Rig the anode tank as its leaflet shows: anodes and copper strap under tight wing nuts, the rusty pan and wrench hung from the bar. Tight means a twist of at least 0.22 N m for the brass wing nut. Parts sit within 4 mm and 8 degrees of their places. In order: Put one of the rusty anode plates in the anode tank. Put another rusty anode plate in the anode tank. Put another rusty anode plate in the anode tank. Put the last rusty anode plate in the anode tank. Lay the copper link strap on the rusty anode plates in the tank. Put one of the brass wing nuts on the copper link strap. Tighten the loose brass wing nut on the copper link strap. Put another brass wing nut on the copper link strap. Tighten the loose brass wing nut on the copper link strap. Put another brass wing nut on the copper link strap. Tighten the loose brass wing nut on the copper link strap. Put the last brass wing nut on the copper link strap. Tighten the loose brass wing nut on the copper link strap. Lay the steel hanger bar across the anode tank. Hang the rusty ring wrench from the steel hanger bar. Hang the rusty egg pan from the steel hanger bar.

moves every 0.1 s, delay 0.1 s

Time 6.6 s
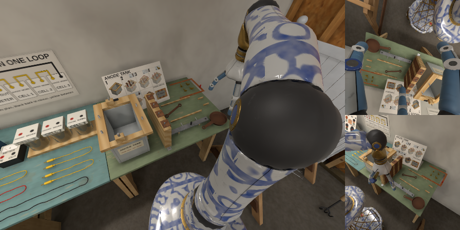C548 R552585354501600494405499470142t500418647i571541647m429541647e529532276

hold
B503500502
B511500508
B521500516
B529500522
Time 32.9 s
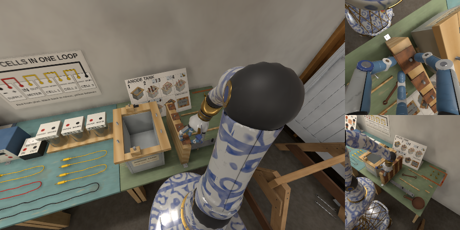C548 R520643346461591486430481569039t500478644i532518647m478510645e530533289

R499497498t500514493i475486489m524490487
Rt500515493i474486488m525489486
Ri473485488
Rt500516493i472485487m526488485
Rt500516492i471484486m527488484
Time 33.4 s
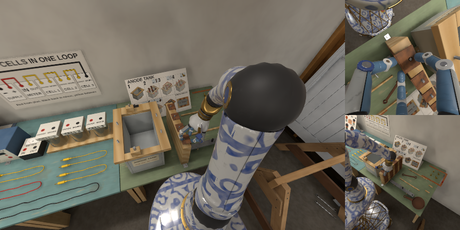C548 R520643346462591487430481568037t500480644i532517647m479509645e530533288

Rt500517492i470483485m528487483
Rt500517491i469483484m529487482
Rt500518490i468482483m529487481
hold
R498498497499500501500
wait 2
R499489499
R499479501
R500465502
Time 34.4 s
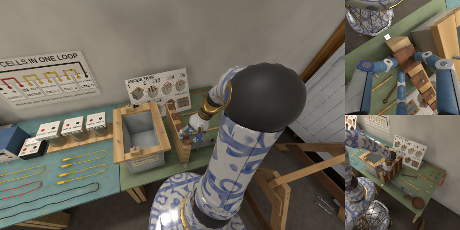C548 R520640346461591486430481568035t500482642i534515647m481507644e530533286

R500454501
R500442500
R501434500t500514493i464485482m524490485
R501430501
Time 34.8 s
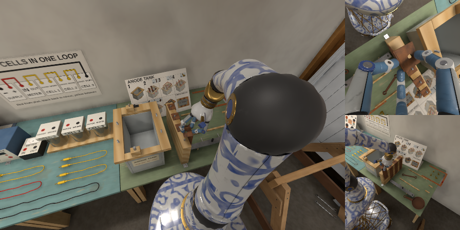C548 R521619347462591486430481568031t500484641i535515647m485504642e528532275

R499431501m519494489
R490440500
R476452500499499500500
R454472498m513497492
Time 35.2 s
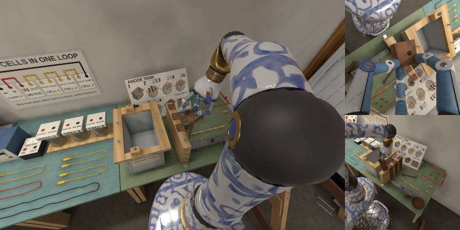C548 R518593347461591486430481569024t500485642i530521647m492500638e527531271

R437488495500499500500
R429496493
R429497494501498500500
R430498496
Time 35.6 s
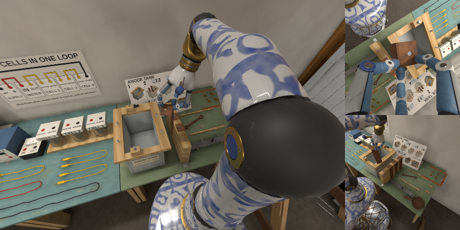C548 R496588345463592486429482568024t500485642i529522647m492500638e526531269

R430499497
R429500497500499501500
R432503497
R447518498501499501500
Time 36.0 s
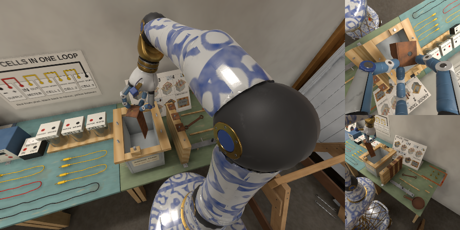C548 R463588343465592485427483566024t500484642i528522647m492500638e522532280

R466536498
R481552498
R489560498
R494559499e498504518
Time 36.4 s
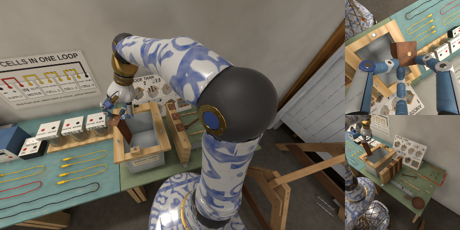C548 R449605343465592485426482565023t500484642i527523647m493500638e519533287

R496552499
R495541499
R494531498
R494524499
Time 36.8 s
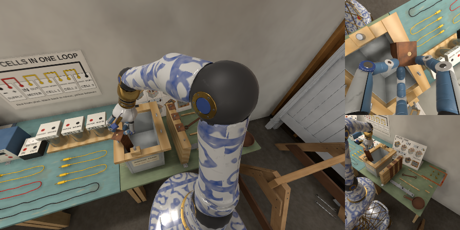C548 R446626342464592485426482565023t500483642i526522647m494501637e518535295

R494520499
R495513499t500516492i474481484m514494492
Rt500513495i490494496m512493494
Rt500488507i513507510m486508511
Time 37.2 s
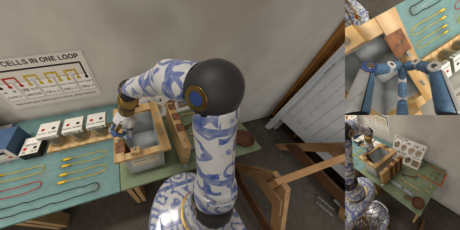C548 R444633341464592486426482565000t500491640i508505637m498501636e516537298

Rt500491506i510505509m487508510
Ri507504507
R500499500t500499501i501501503m493504503
R500494499501496500500t500495500i504502501m492504501
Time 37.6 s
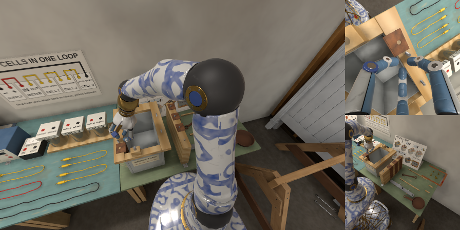C548 R444633342464592486427481565020t500482646i517510646m487508646e516537298

R499488497503491501500t500488500i509505500m489506500
R497489493506484502500t500483500i513507500m486508500
R495493489508477503500t500482500i515509500m484509500
R494495487509474504500t500482500i516509500m484509500
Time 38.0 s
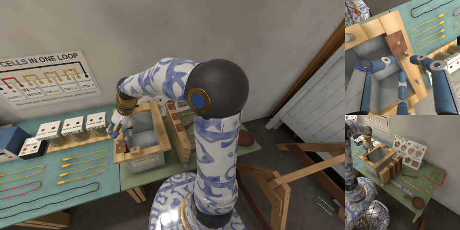C548 R443629340464592485417476550046t500469646i526515647m474515647e517536295

R494495487510473504500t500482500i516510500m483509500
R495496487510473504500t500482500i517510500m484510500
R495496488509473504500m488507500
R495497489509474504500
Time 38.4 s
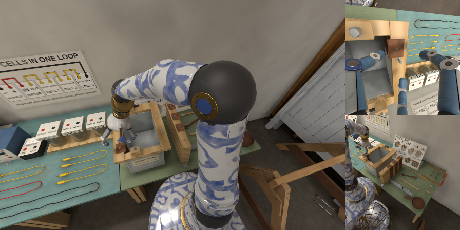C548 R440627334465592485406466510091t500446647i546527647m454526647e518535292

R495499490509476503500
R496505493507482502500
R497511496504489502500
R499517498
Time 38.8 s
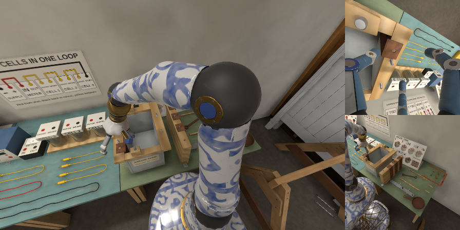C548 R437628330466593485410463477099t500443647i550529647m450529647e518535292

R500520499
R500518499
R500513500
R501507500
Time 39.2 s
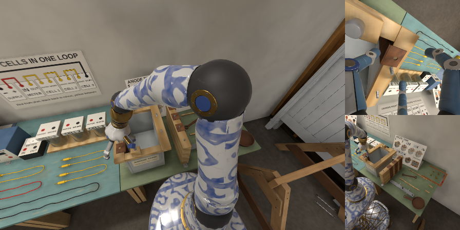C548 R437635330465593484411462475100t500442647i550529647m450529647e517536296

hold
hold
hold
Rt500507500i497498500m504498500
hold
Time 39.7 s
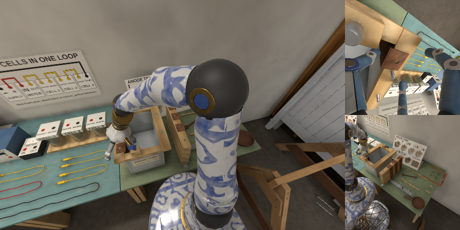C548 R437636330465593484411463475099t500443647i550529647m450529647e517536296

Rt500505500i497498500m504498500
Ri496498500m504498500
Ri496498500m504498500
Rt500503500i496498500m504498500
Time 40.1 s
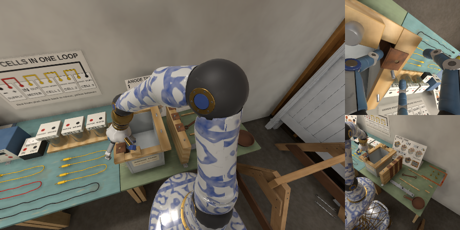C548 R437636330465593484411463475088t500449647i545526647m456526647e517536296

Rt500504500i496498500m504497500
Rt500505500i496497500m504497500
Rt500501500i496497500m504497500
Rt500499500i496497500m504498500
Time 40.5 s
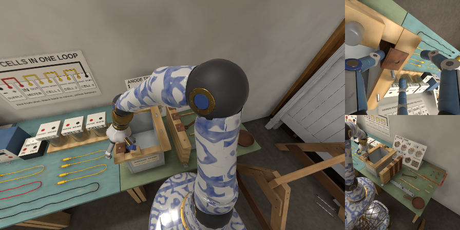C548 R437636330465593484411463475078t500452647i541524647m460523647e517536296

Rt500499500i496498500m505498500
Ri495498500m505498500
Ri495498500m505497500
Ri495497500m505497500
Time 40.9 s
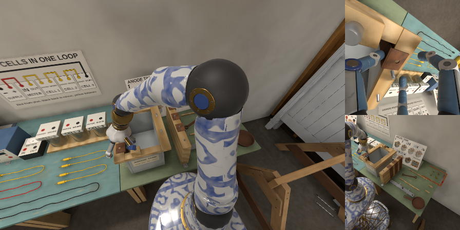C548 R437636330465593484411463475072t500451647i536521647m465521647e517536296

Ri495497500m505497500
Ri495497500m505497500
Ri495497500m505497500
Ri495497500m505497500
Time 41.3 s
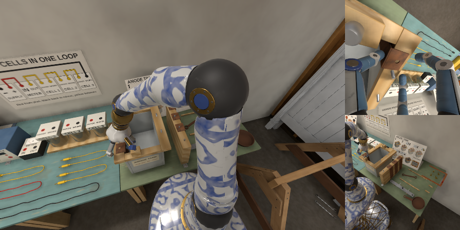C548 R437636330465593484411463475064t500451647i531518647m470517647e517536296

Ri495497500m505497500
Ri495497500m505497500
Ri495497500m505497500
Ri495497500m505497500
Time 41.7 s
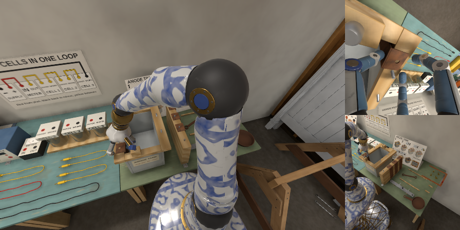C548 R437636330465593484411463475054t500451647i525514647m477514647e517536296

Ri495497500m505497500
Ri495497500m505497500
Ri495497500m505497500
Ri495497500m505497500
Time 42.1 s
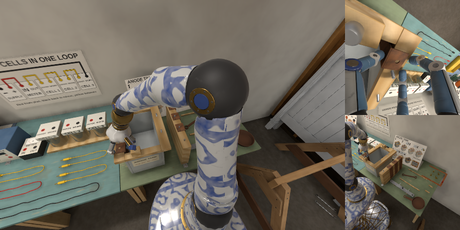C548 R437636330465593484411463475045t500451647i519511647m483510647e517536296

Ri495497500m505497500
Ri495497500m505497500
Ri495497499m505497499
Ri495497499m505497499
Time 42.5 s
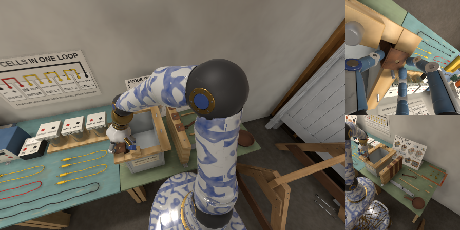C548 R437636330465593484411463475036t500451647i513508647m488507647e517536296

Ri495497500m505497500
Ri496497500m504497500
Ri496497500m505497500
Ri495497500m505497499
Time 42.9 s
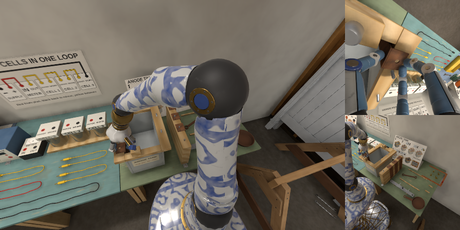C548 R437636330465593484411463475030t500451647i509505647m492505647e517536296

R500500500t500501500i498499499m502498499
Rt500507500i492495495m508495495
Rt500513498i486492490m514491490
Rt500516497i483490487m518489486
Rm517489487
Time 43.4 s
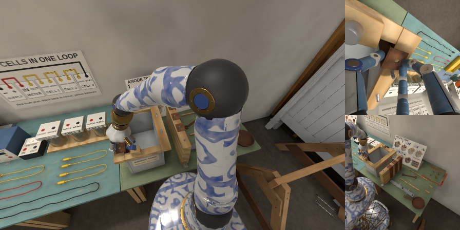C548 R437636330465593485411463475025t500453647i506504646m495505647e517536296

Rt500516497i483489488m518488487
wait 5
R501499500
hold
R501498500
R501496500
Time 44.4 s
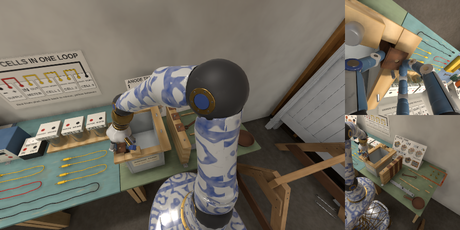C548 R437636330465593484411462475025t500453646i506504646m495505647e517536296

R501495500
hold
hold
hold
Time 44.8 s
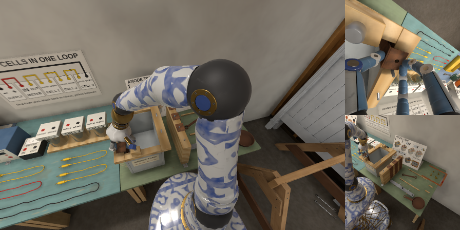C548 R437635330465592484411462475025t500453646i506504646m495504647e517536295

R500492500
R500485501
R499484502
R498487505500500499500
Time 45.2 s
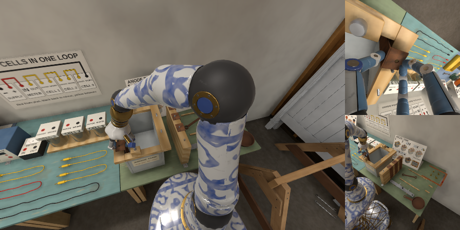C548 R437631330465592485411462475025t500453646i506504646m495504647e518535293

R496493510
R494498514500500498500
R493500516
R493500515
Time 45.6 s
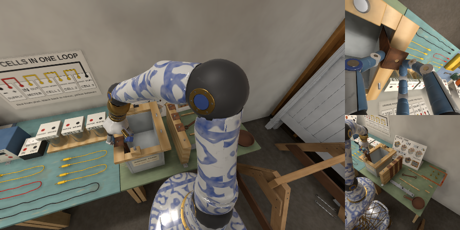C548 R435629335467593484410464475025t500453646i506504646m495504647e516537298

R497499509
R499499503
hold
hold
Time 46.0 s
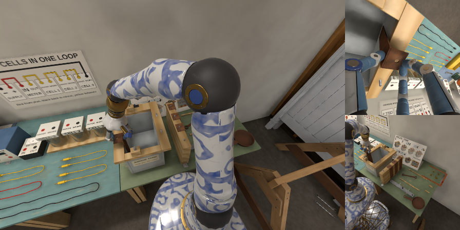C548 R434629338467593484410464475025t500453646i506504646m495504647e515538300

R501501499500500499500
R501503498
R501503499500500499500
R501503499
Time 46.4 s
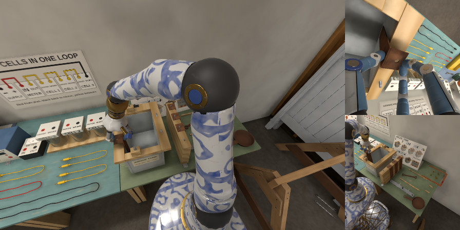C548 R434631337468593484410465476025t500453646i506504646m495504647e515538300

R501504500
R500505500
R500503500
hold
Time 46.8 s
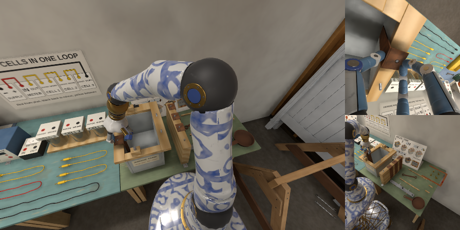C548 R434633337468594484409465476025t500453646i506504646m495505647e515538301

hold
hold
R501503500
R501507500
R501508500
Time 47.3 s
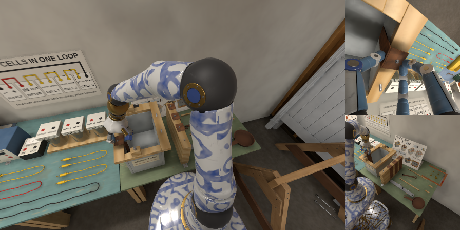C548 R434634337468594484410465476025t500453646i506504646m495505647e515538302

R501506500
R502504499
hold
R501499500
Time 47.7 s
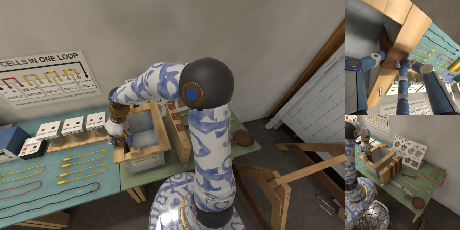C548 R434636337468593484410465476025t500453646i506505646m495505647e514539303

R501499500
R501500500m517488487
Rt500509499i497497496m503496496
Rt500498500i523512502m476512502
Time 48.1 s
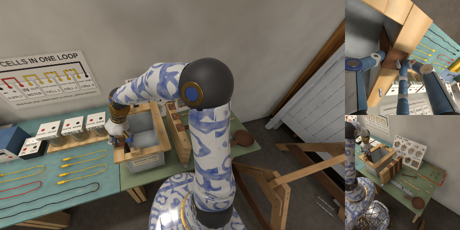C548 R434636337468593484410465475025t500453646i506505646m495505647e514539303

Rt500491500i541522500m463519501
Rt500489500i541522500m457523499
Rm471516498
Rt500497500m486508498
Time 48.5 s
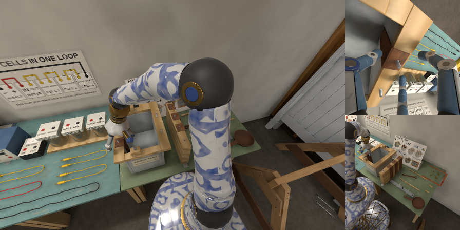C548 R434636337468594484409465476091t500444646i546526647m455526647e514539303

hold
Ri501501500
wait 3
R500488500t500503500i497498500m503498500
R500475500t500508500i491494500m509494500
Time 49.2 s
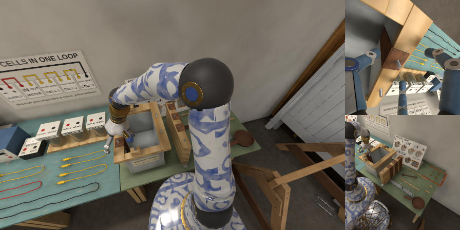C548 R434636337468594484409465476098t500443646i550529646m451529646e515538302

R503463501t500502500i497498500m503498500
R508457505t500499500i501501500m498501500
R522464514
R536477524m497502500
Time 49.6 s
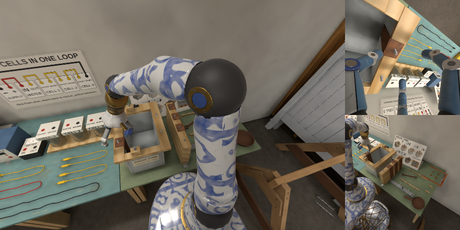C548 R437620339468594485409465475091t500446646i546527646m454526646e518535294

R548490532499499501500
R555498536
R557501538500499500500
R557501538500499500500
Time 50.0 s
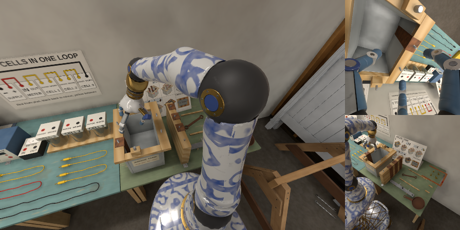C548 R454616350467593484410464475094t500445646i547528646m452527646e522535293

R557499538500499500500
R557498538500499500500
R557499539500499500500
R555502538
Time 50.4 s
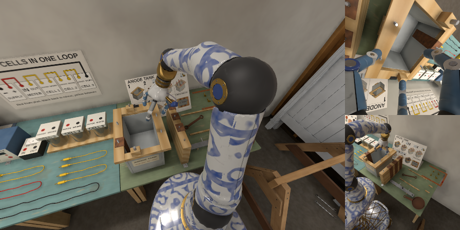C548 R478616367466593484411463474094t500445646i547528646m452528646e528536298

R546512531
R534523522
R518534512501500500500
R506542505
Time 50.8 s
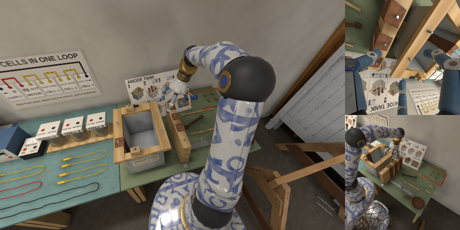C548 R499622381466593483411463473094t500445646i547528646m452528646e536542310

R501540501
R499533500
R499524499
R500518499
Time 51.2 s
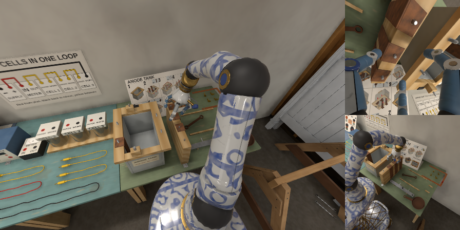C548 R499638381466593483411463473094t500445646i547528646m452528646e537545316

R500509500
hold
hold
R500500499
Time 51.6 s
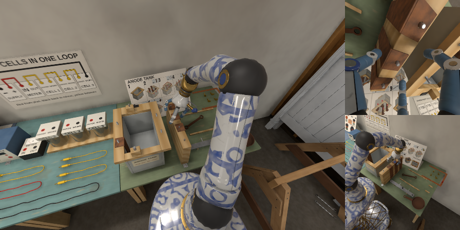C548 R499642381466593484411463473094t500445646i547528646m452528646e537546317

hold
hold
R499500500
hold
R499500500
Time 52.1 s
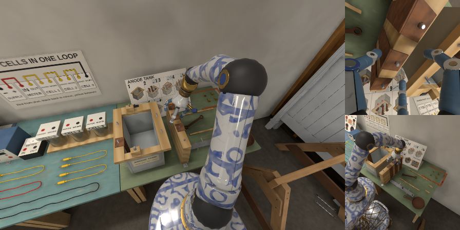C548 R499642381466593484411463473094t500445646i547528646m452528646e537546316

hold
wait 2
Rt500505500i495497500m505497500
hold
Rt500505500
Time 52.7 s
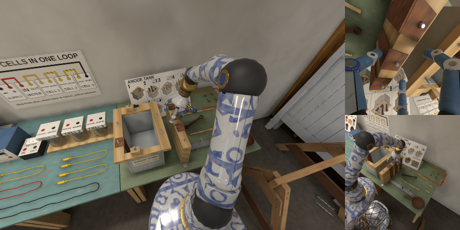C548 R499642381466593484411463473087t500449646i544526646m455526646e537546317

Rt500505500i496497500m504497500
Rt500505500i496497500m504497500
Rt500499500i496497500m504498500
Rt500498500i496498500m504498500
Ri496498500m504498500
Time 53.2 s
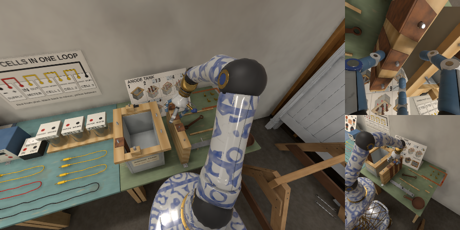C548 R499642381466593484411463473078t500451647i539523646m460523646e537546316

Ri496498500m504498500
Ri496498500m504498500
Ri496498500m504498500
Ri496498500m504498500
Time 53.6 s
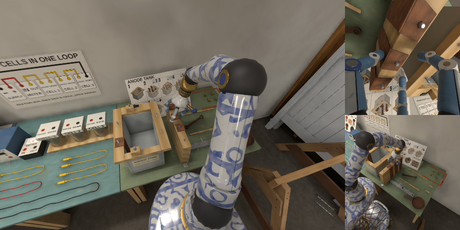C548 R499642381466593484411463473073t500450647i536521646m464521647e537546317

Ri496498500m504498500
Ri496497500m504498500
Ri496497500m504497500
Ri496498500m504497500
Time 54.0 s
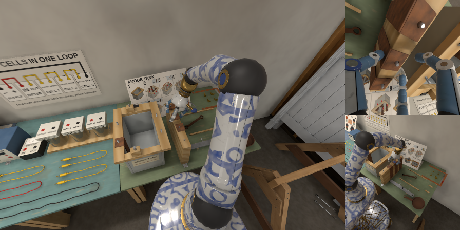C548 R499642381466593484411463473065t500450647i531518646m469518647e537546317

Ri496498500m504498500
Ri496498500m504498500
Ri496498500m504498500
Ri496498500m504498500
